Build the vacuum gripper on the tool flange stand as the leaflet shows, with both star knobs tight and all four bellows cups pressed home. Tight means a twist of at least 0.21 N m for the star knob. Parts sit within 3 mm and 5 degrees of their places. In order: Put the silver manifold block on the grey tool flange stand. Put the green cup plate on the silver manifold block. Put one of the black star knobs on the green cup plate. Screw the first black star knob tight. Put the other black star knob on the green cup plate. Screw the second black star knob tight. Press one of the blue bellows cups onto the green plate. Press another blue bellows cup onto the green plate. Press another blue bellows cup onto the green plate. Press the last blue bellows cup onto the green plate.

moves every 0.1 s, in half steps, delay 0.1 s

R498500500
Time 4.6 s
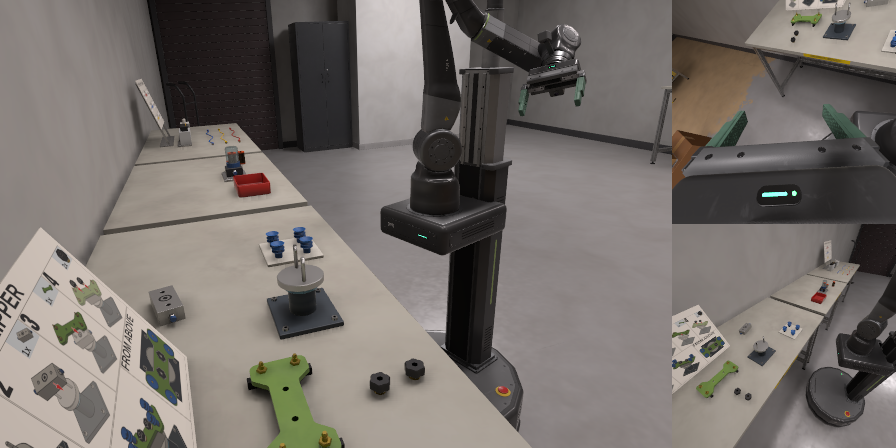C521 R622535517463560429422522559110e564457567

B504499506
B514496521
B527494538
B535492549
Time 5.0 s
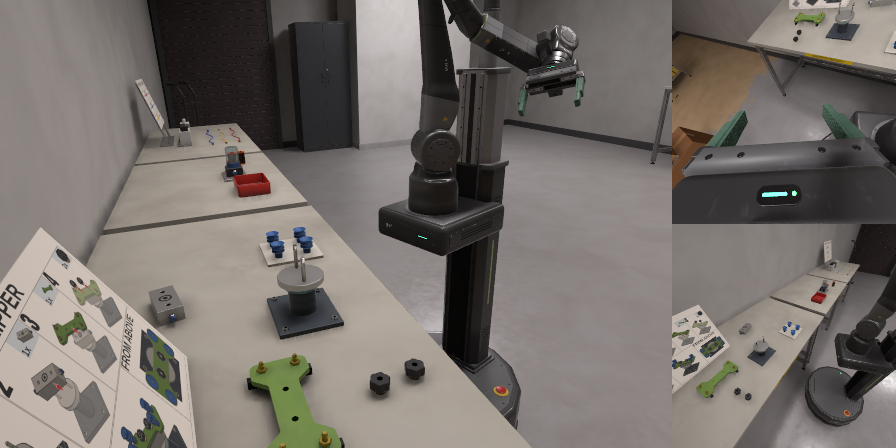C521 R620535518467560427418521554110e559457564

B536492551
B530493544
B519496528
hold
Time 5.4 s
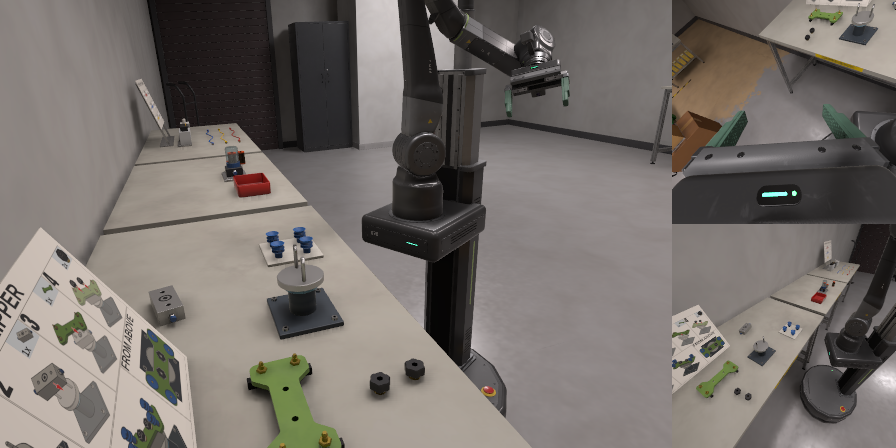C521 R614535517477560423412522543110e549457555

hold
hold
hold
hold
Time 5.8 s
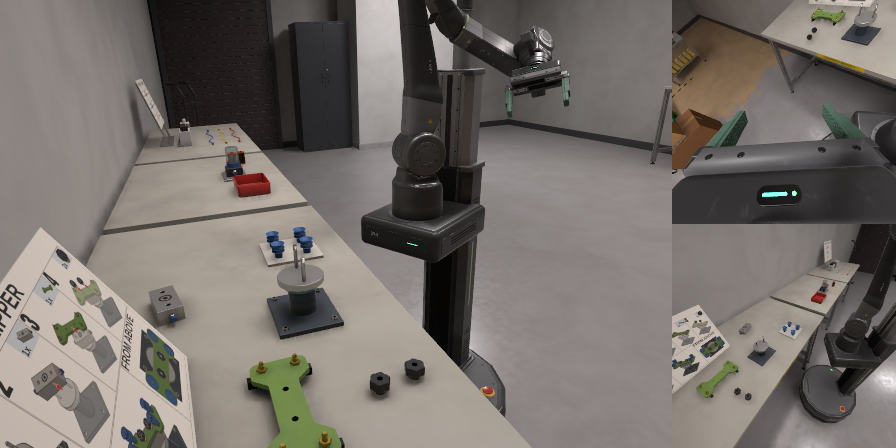C521 R616535517477560423412522543110e549457555

R484502493
R469504488500502500500
R443506481504510498500
R421508476506520496500
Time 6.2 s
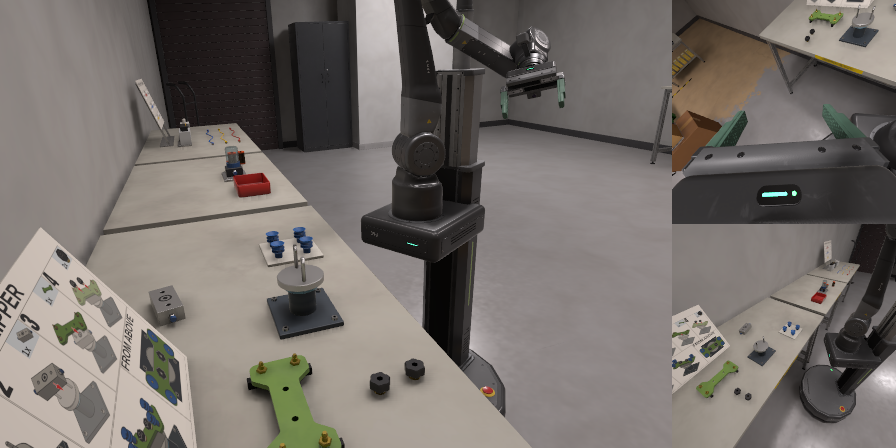C521 R609536515475561425414521546110e543457554

R405512473510532495500
R401514473512544493500
R407514475513552491500
R415514479513554491500
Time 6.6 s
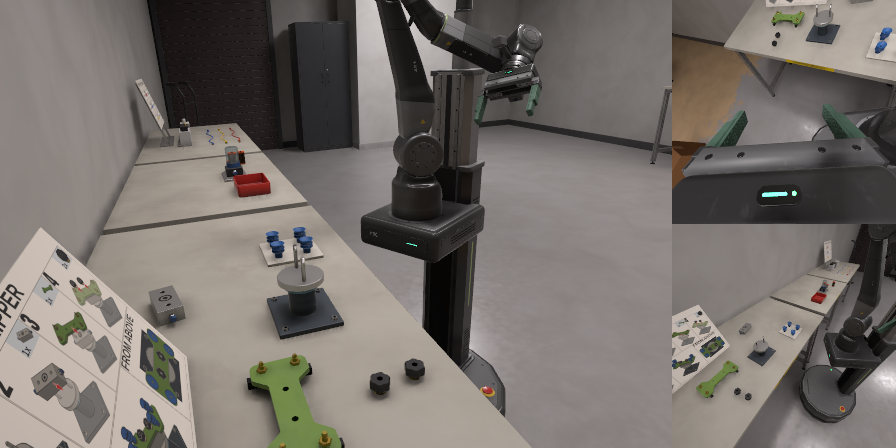C521 R588539509458569441433521572110e532459556

R417512481513556489500
R417512481511556487500
R417514481509558486500
R419514482507560486500
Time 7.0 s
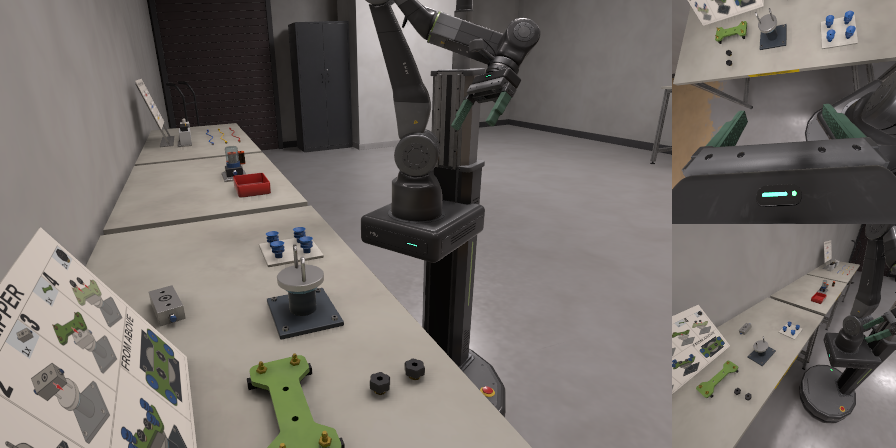C521 R570542505445578469472518594110e529460565

R419514480505562484500
R415514477503564484468
R413516475501564486500
R413516475499566488500
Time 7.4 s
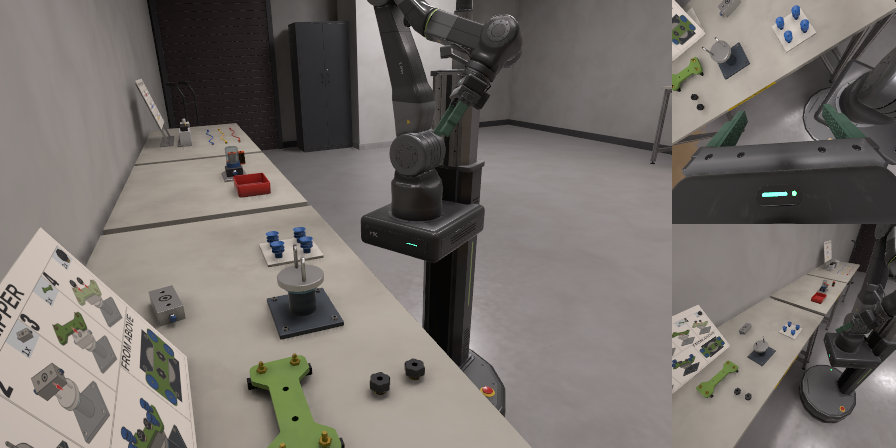C521 R551546500448585498521515597110e538459573

R413516473497570488500
R411516471495570490500
R410518469494572492500
R408518469494574492500
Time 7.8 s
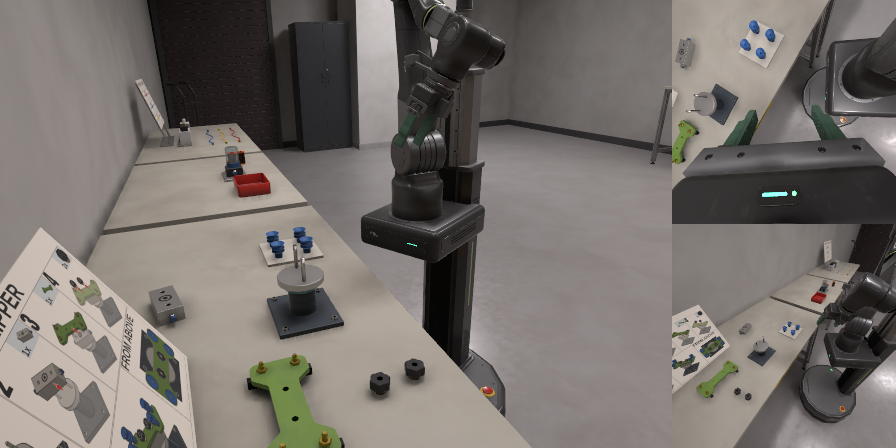C521 R532549495461590521569513571078e551457565

R406520467496576494500
R406520467496576496500
R406520465498576498500
R406522465498578500500
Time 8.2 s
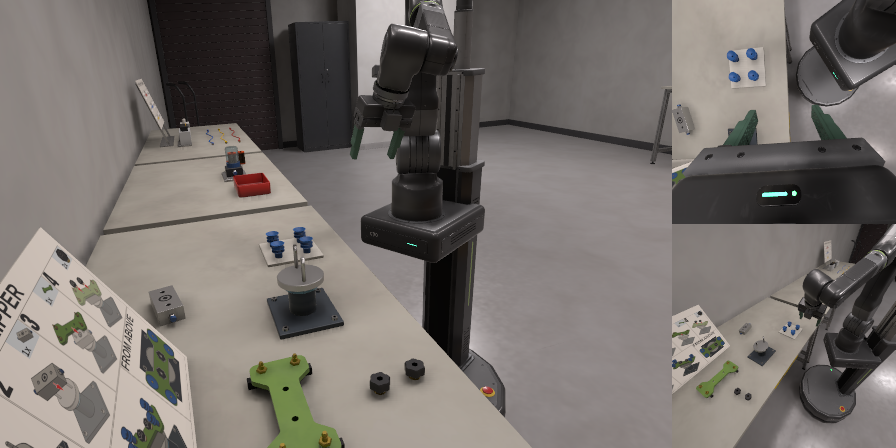C521 R512554488483592536597510520078e551458543

R406524465500578500500
R406522465500578498500
R408522465502578496500
R410524465504578496500
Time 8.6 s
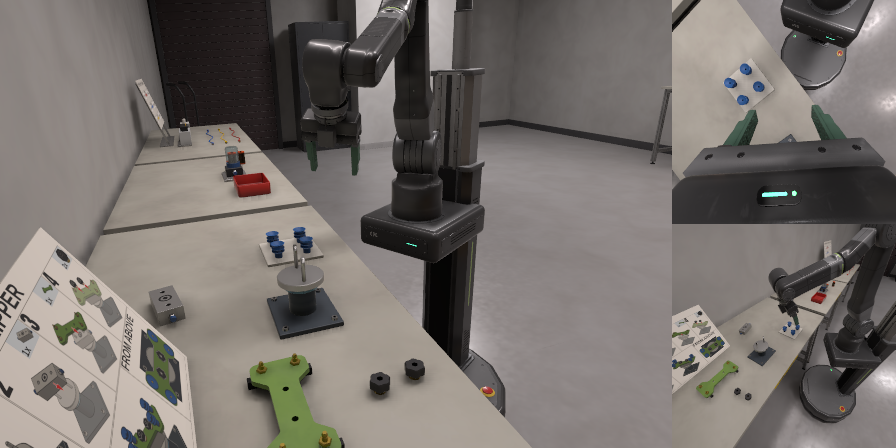C521 R491559480509592539592508461078e536464522

R412524463504576496500
R414524463504574494500
R416524463502574492500
R418524463503574490500
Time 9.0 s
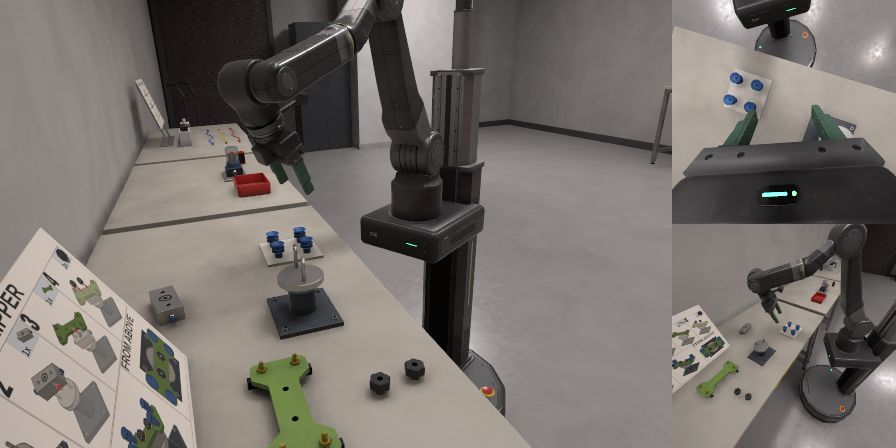C521 R472564471534589530555507417078e516475509

R420524464503572488500
R420526462501570488500
R422526462499568488500
R424526462497566488500
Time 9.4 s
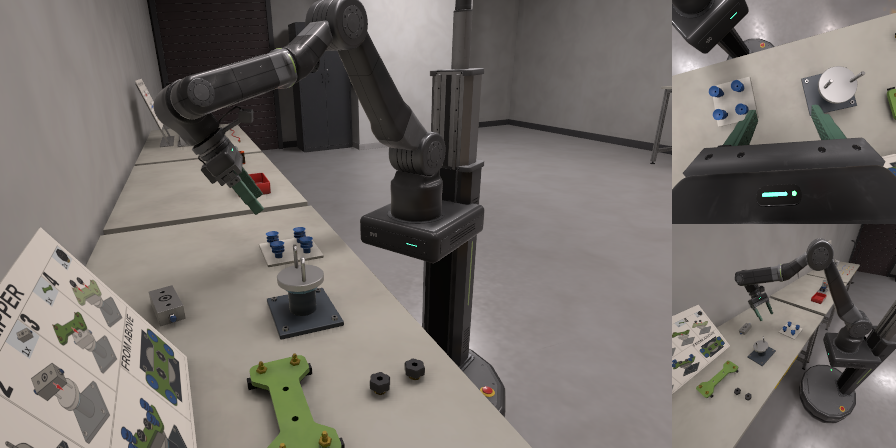C521 R454570462553584507505505400078e497488505

R426528462495566488500
R426528462493566488500
R426530462491564489500
R428532462489562489500
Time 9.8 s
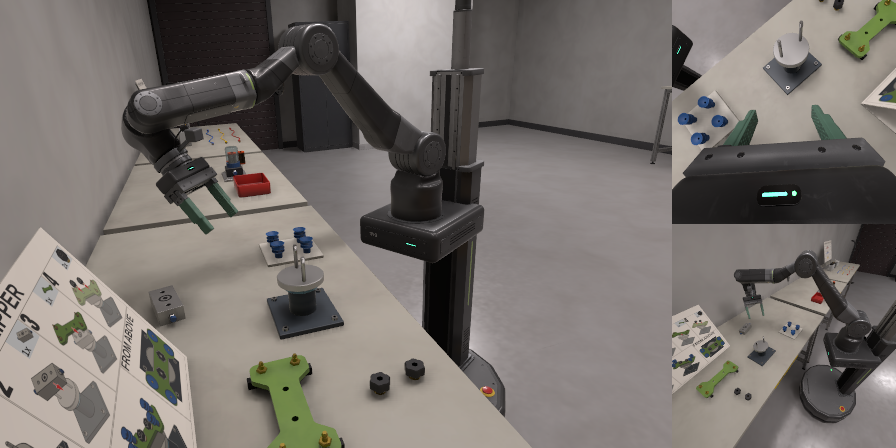C521 R436577454557579476457503410078e483499507

R426536460489562489500
R422542462488560491500
R420552464488552495500
R424562466490542497500
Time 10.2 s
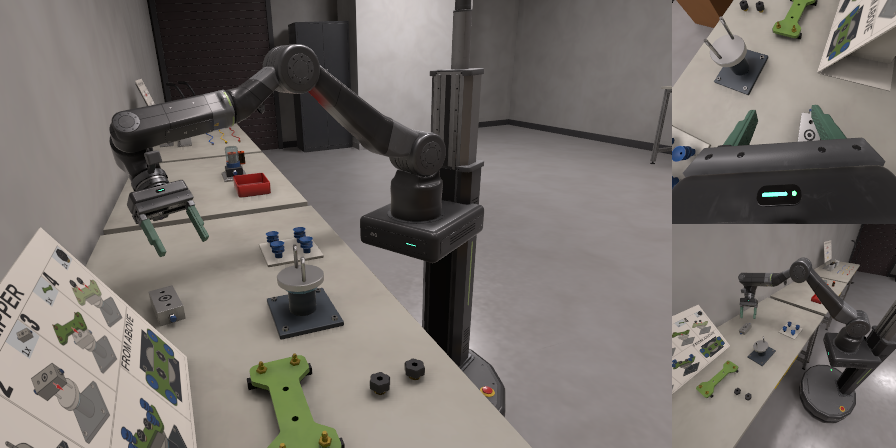C521 R419587446545572447423502436078e473509510

R443570473494528500500
R465570482496514500500
R485554489498506502500
R496536496
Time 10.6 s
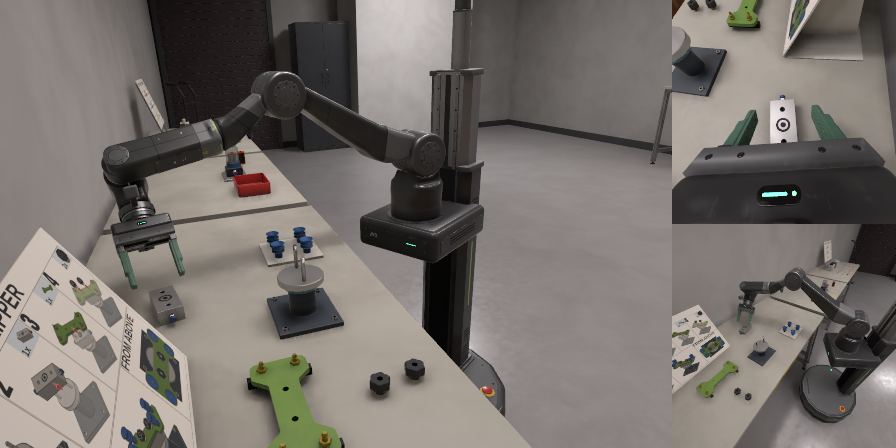C521 R409601441538569439415501448078e466521509

R504516498
hold
hold
hold
hold
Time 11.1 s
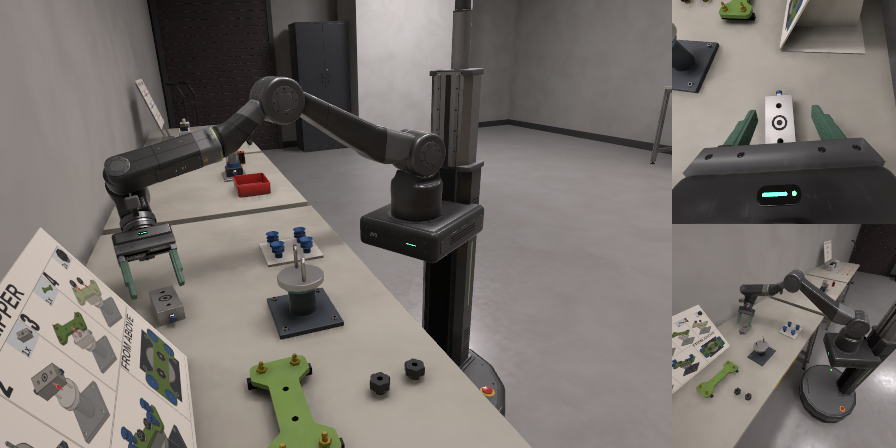C521 R409604441538570439415500448078e466522508

hold
R506496500
hold
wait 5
R508508504
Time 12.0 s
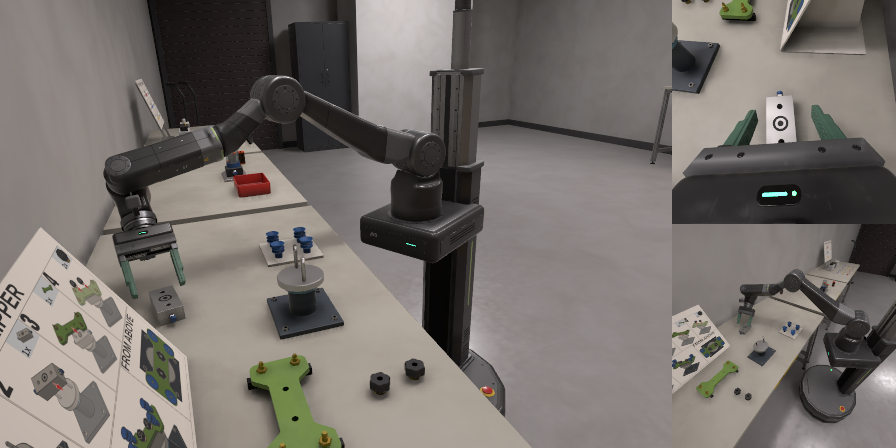C521 R409603441538570439415500448078e467521508

R514522507498502500500
R512536507
R506542502
R504536500
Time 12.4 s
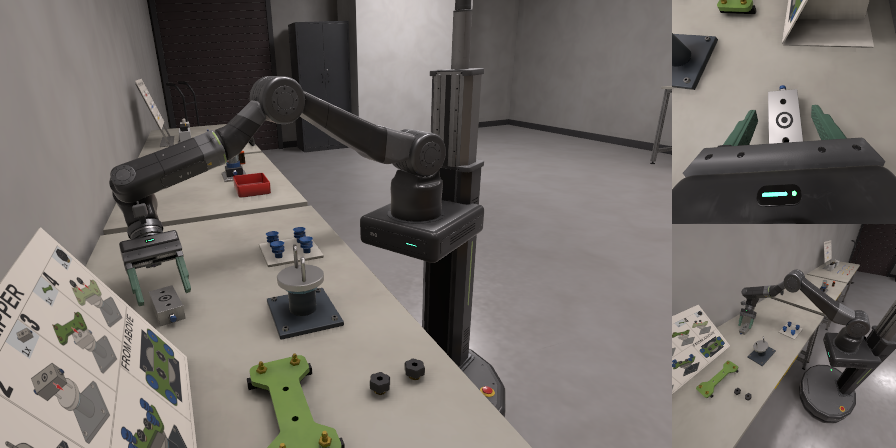C521 R411611442537569438414500449078e466523508

R502524500500498502460
R502510502500500502460
R502502500500502500460
hold
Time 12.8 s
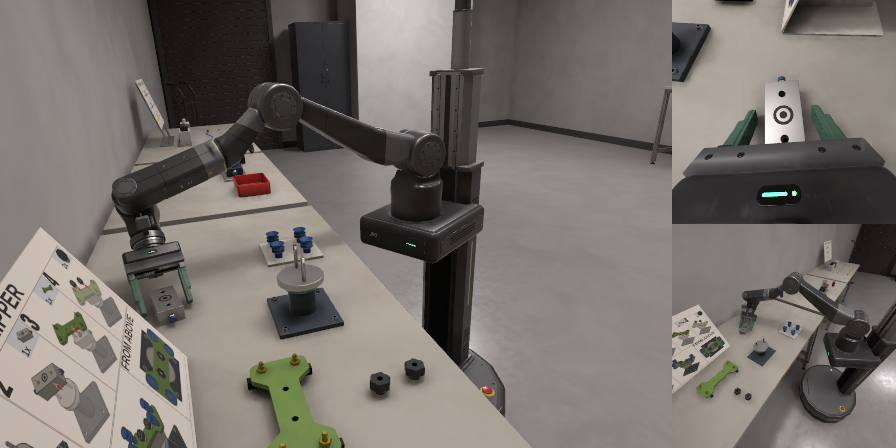C521 R411614442537569438414500449059e465525508

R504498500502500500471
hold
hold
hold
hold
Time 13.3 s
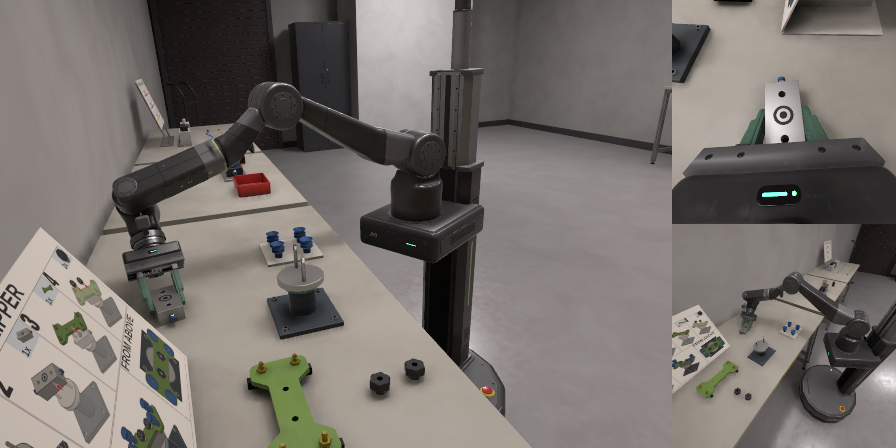C521 R411614442537569438414500449048e465525508

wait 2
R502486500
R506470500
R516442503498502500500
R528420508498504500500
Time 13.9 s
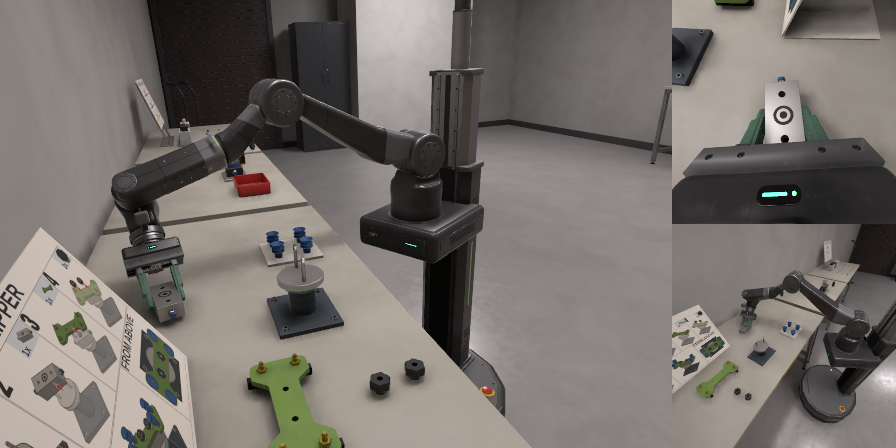C521 R412608442537569438414500449048e467520508

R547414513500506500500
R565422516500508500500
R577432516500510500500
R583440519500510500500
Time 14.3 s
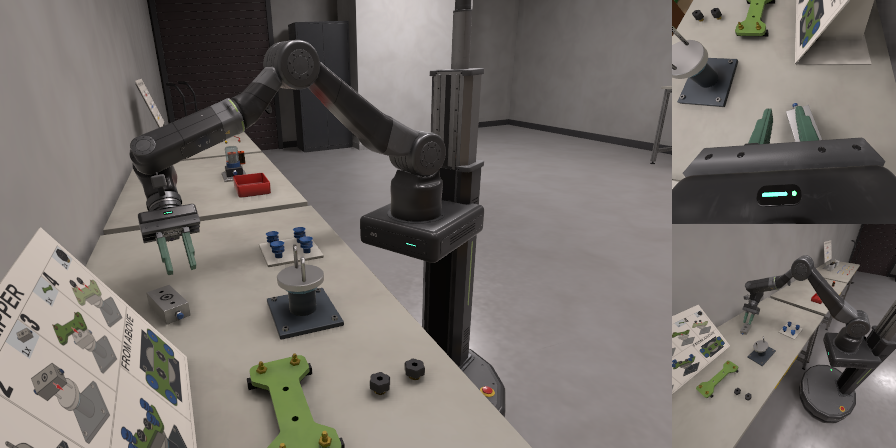C521 R425591445532569435411499455030e479498513

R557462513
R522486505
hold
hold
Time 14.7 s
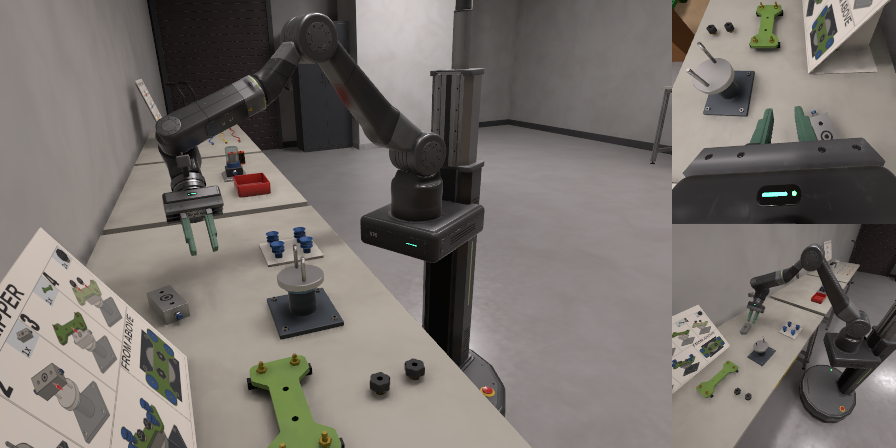C521 R432587447531569434409500457030e485491516

hold
R494498500
R480502495500496500540
R462508492500488500540
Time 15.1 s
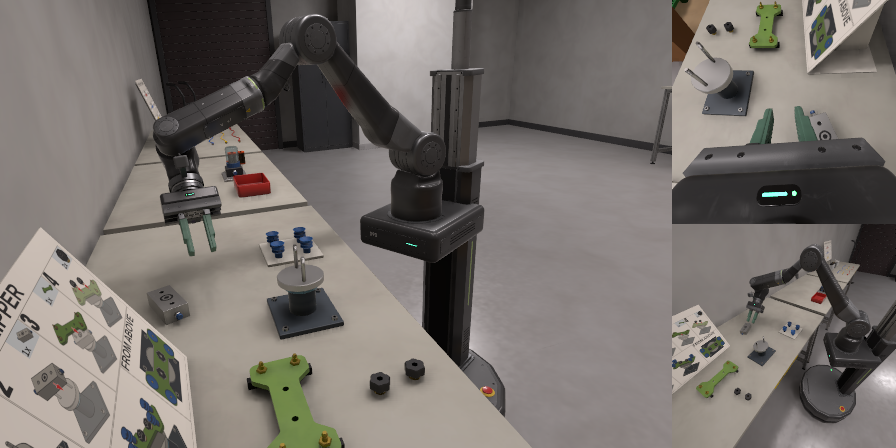C521 R430587446532569435410500456030e483493515

R447514489500482500540
R435524486500476500540
R433538484500474500525
R449550489500478502500
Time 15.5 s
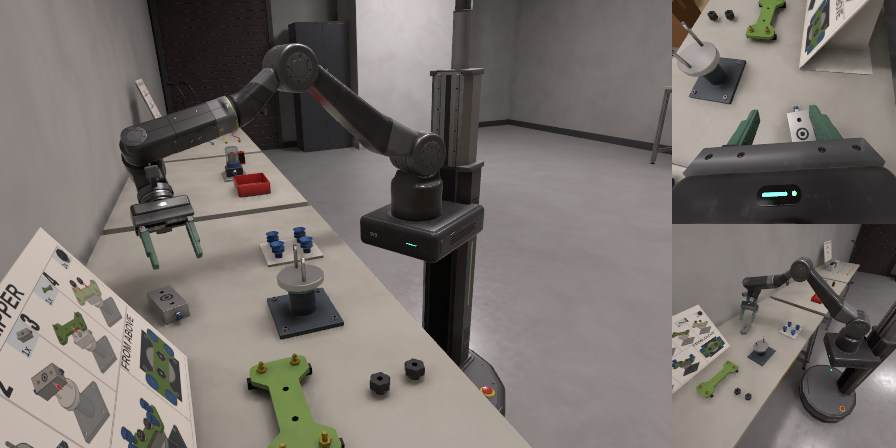C521 R416592443543569442419500441078e471512510

R470552494500484502500
R490538497
R500526500500498500500
R502510500
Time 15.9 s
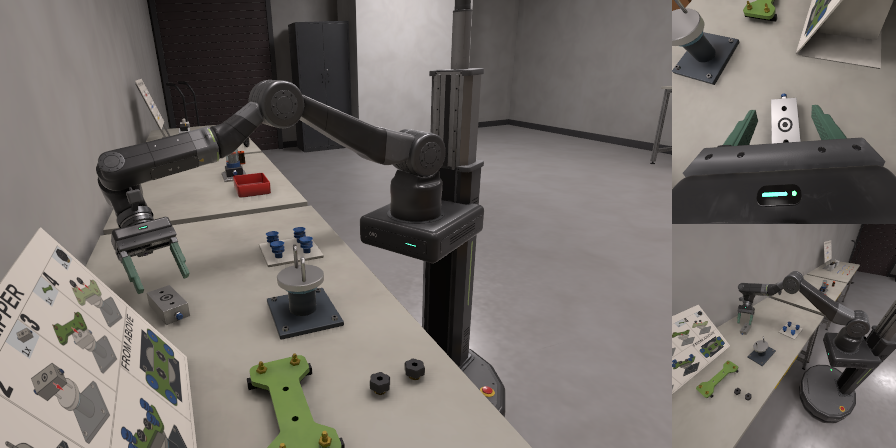C521 R412602443547569445424500435078e466524507

hold
hold
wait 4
R504506500
R504516502500502500500
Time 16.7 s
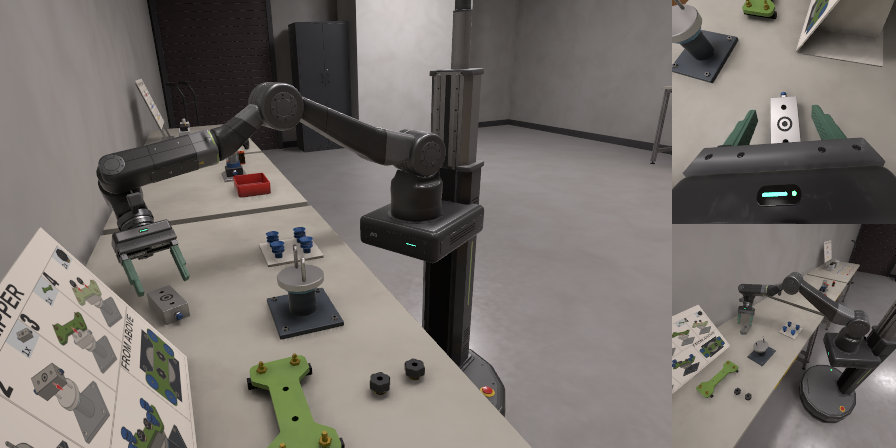C521 R412602443546569445424500435078e465525507

R504530502
R504540502
R502538500
R502528500
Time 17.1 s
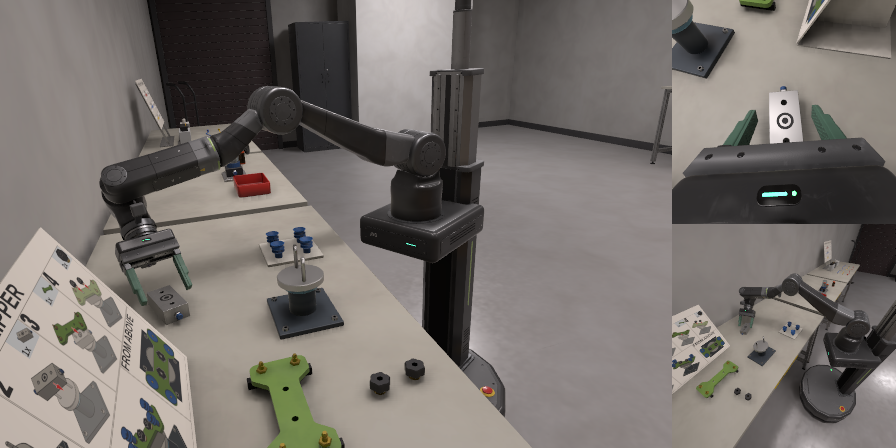C521 R412610443546569445423500436078e464529506

R504518500500500502500
R504512500500500502460
R502506500500500502460
R502502500500502500460
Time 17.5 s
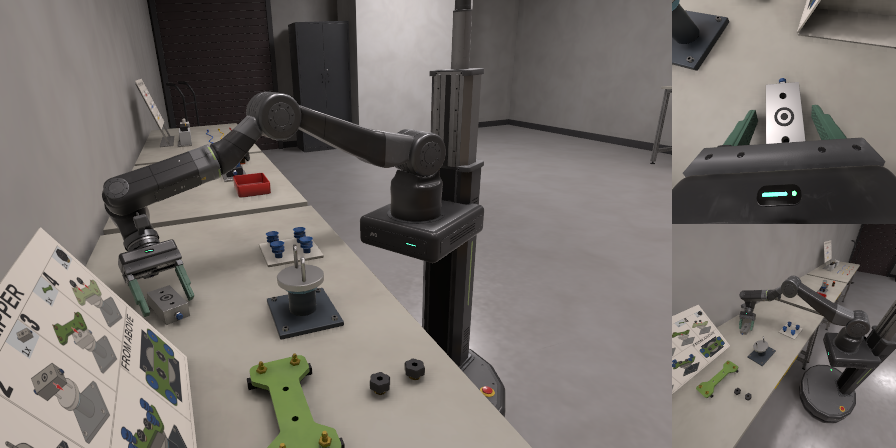C521 R412614443546570445423500436078e464530506

R502498500
R502496500500500500460
hold
hold
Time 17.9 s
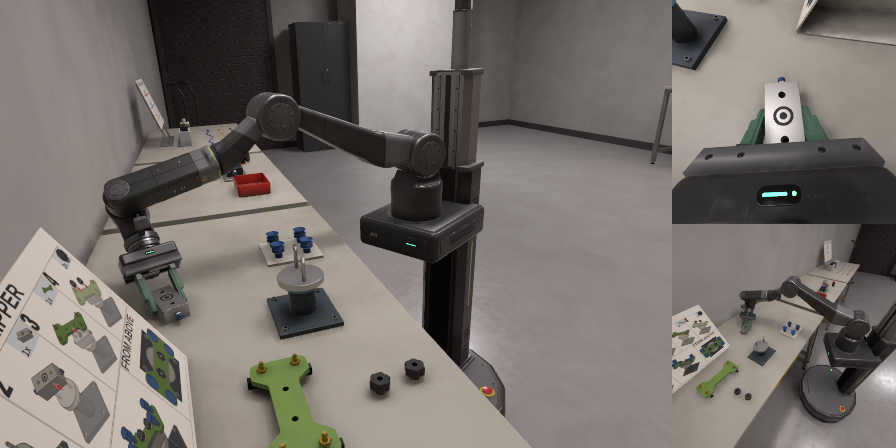C521 R412614443546570444423500436048e464530506

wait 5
R502484502
R504468502
R514442503500504500500
R528424506500508500500
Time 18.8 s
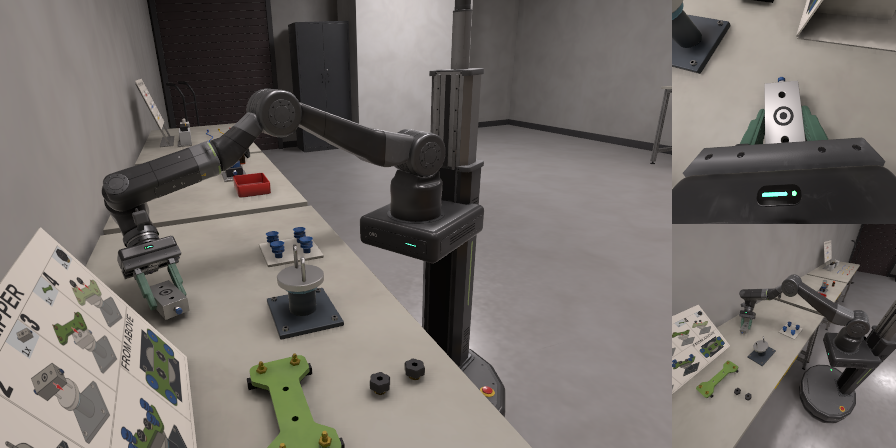C521 R413608443545570444422500437048e465525507

R547416511500512500500
R565418514500514500500
R577426516500516500500
R583436519500516500500
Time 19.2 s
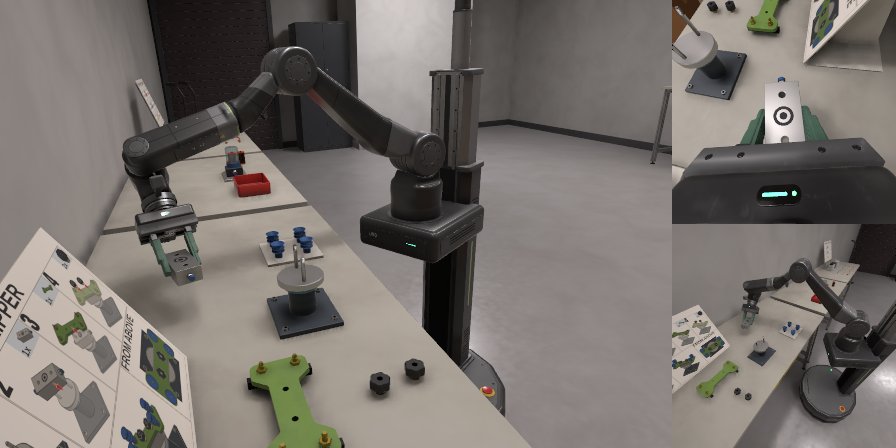C521 R426591446538570439415500447048e478501512

R589444521500514500500
R591448521500514500500
R593454521500516500500
R597460521500516498500
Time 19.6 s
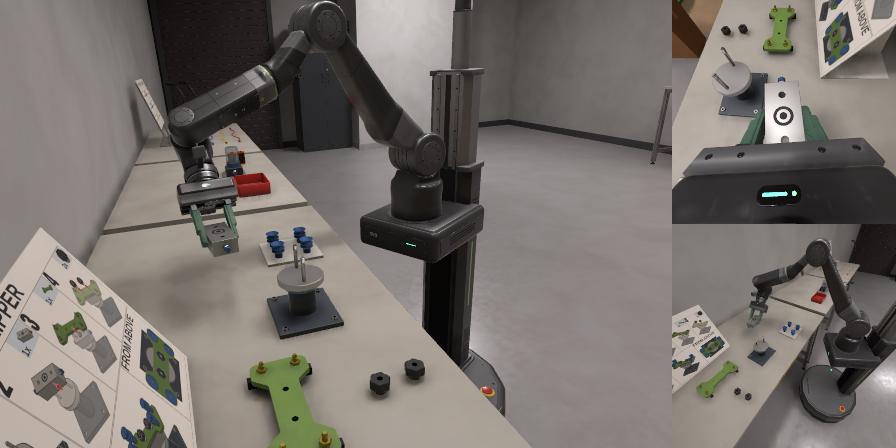C521 R445580450530570435410499457048e496481519

R597464523500514498500
R597470521500514500500
R593480521500512500500
R581492518500506500500
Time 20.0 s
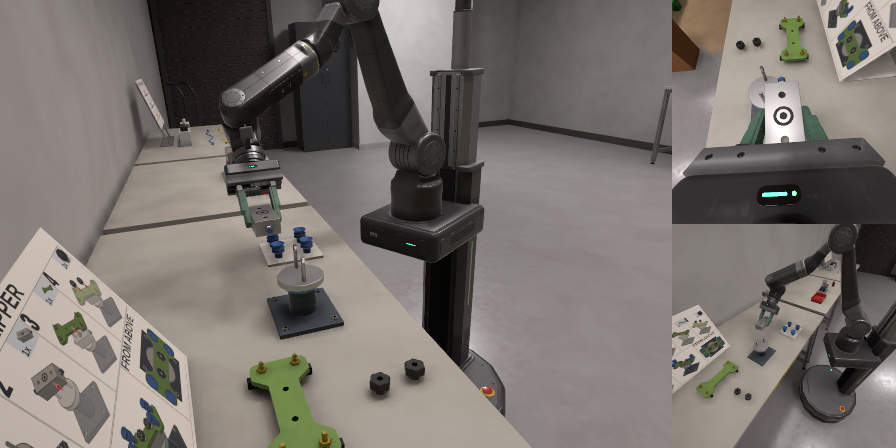C521 R467575455523569432405499468048e513469527

R549508513500502500500
R520516505
R504512502500500498500
R502502502
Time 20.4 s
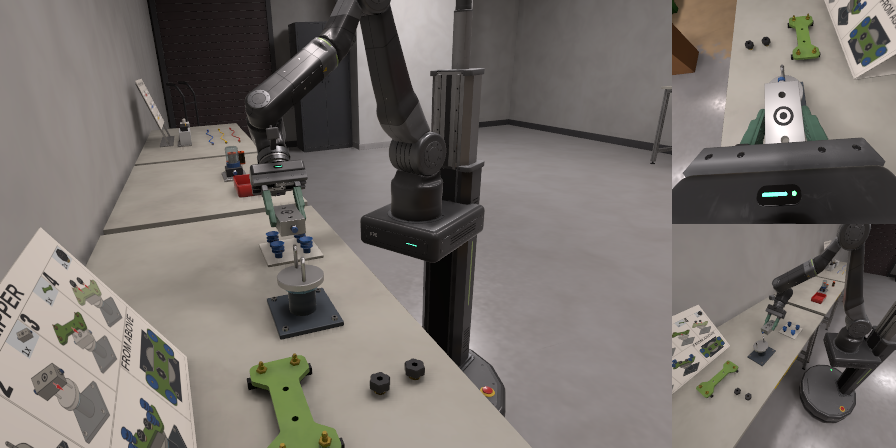C521 R473577456522570432405500469048e516467528

hold
hold
hold
hold
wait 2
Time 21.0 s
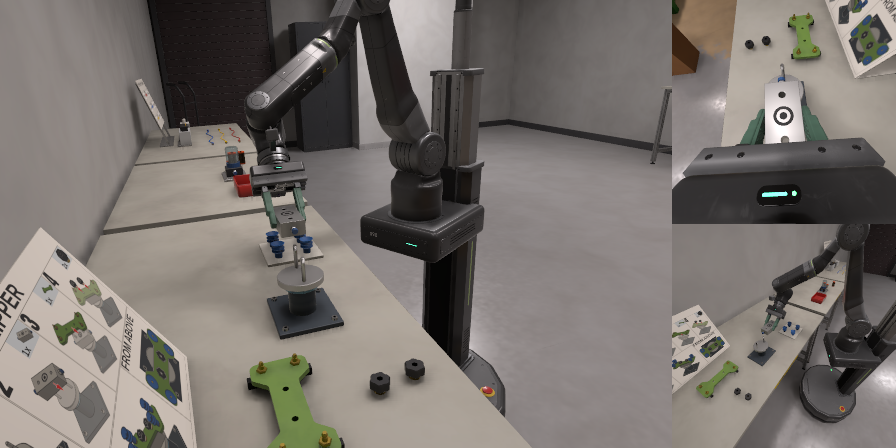C521 R473577456522570432405500469048e516467528

hold
R500498502
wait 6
R507498490
R512498473
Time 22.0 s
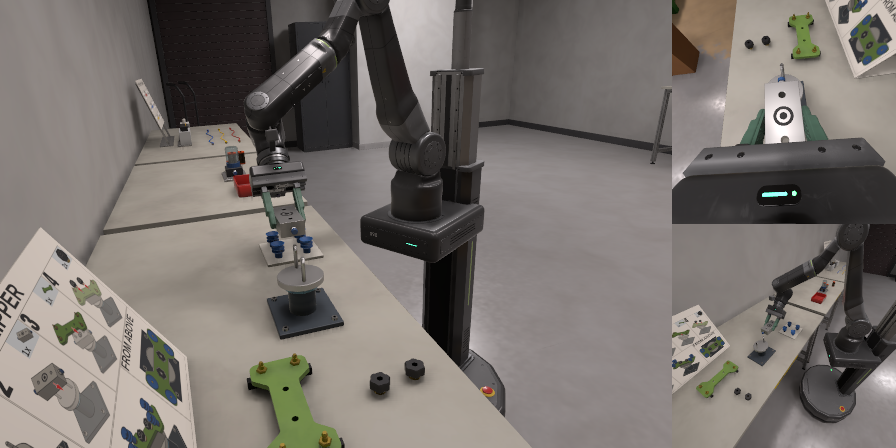C521 R473578455522569432405500469048e516468527

R517496449
R524496431
R526498425
R524500433
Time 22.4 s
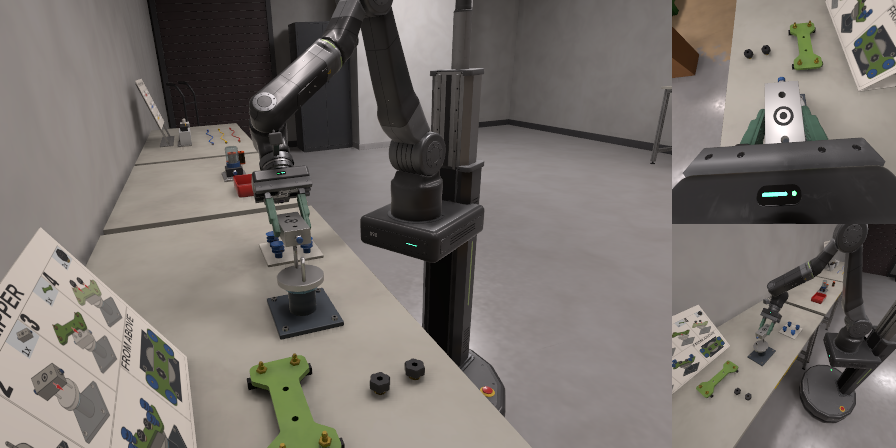C521 R478578441522570432405500469048e517469521

R514504459
R507510482
R502512496
R500512502
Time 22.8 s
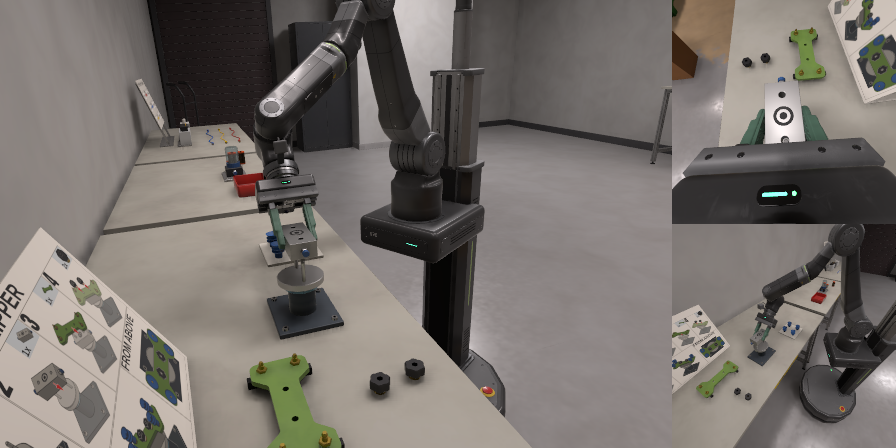C521 R480580435522570432405500469048e517471517

R500516504
R502522502
R502530502
R502534502
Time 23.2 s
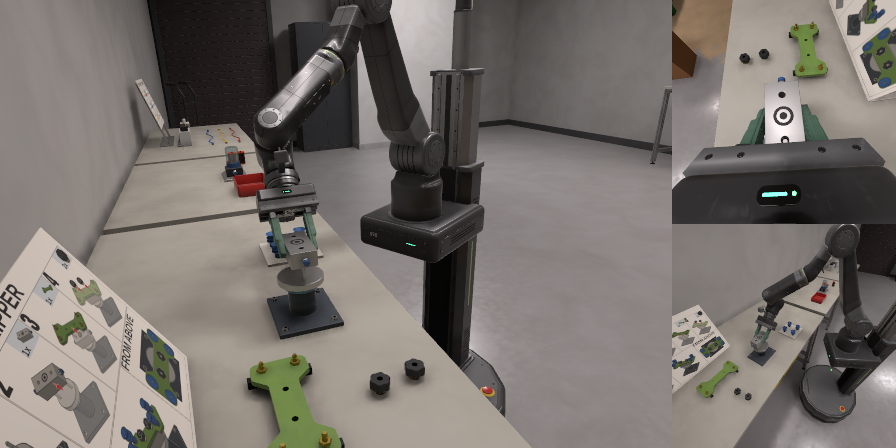C521 R480586435522569432405500469048e514473514

R500532504
R500526504
R502518502
R502510502
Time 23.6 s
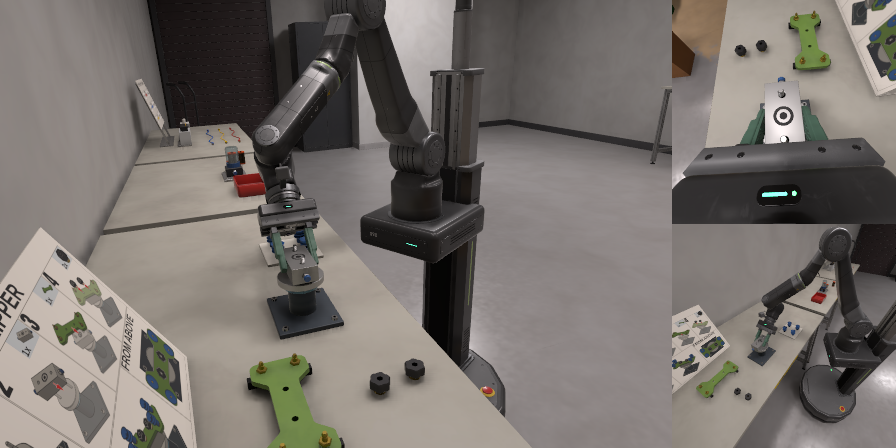C521 R479592435522570432405500469048e511476511

R502502502
hold
hold
R502500500500500500518
hold
